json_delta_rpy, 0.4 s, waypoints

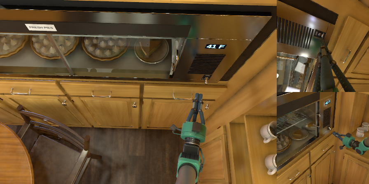R 849 -422 356, 98 -20 -4, -20 -87 -45, 2. Camera 488 -158 1349, 35 0 -94, 3 -100 1

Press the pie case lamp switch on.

{"arm": {"position": {"x": 30.1, "y": -30.9, "z": -20.7}, "rotation": {"roll": 2.7, "pitch": -1.1, "yaw": -1.8}, "grip": 0.00}}
